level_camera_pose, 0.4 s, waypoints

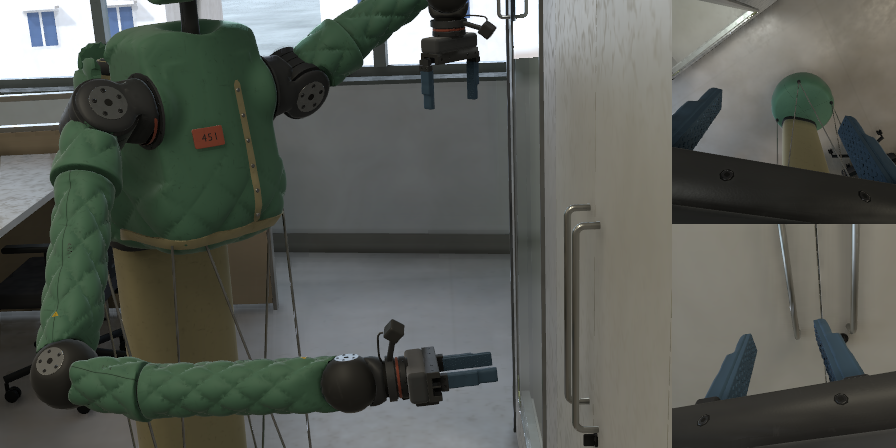R 183 666 1412, 100 -7 -1, -1 -7 -100, 55. L 201 353 1970, 0 100 0, -77 0 -64, 110. Camera 1630, -2 29 96, 100 7 0
R546666603600493499499493400055 L550588743500600500423500436110

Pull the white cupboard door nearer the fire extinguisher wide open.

R549669602599490491491500400055
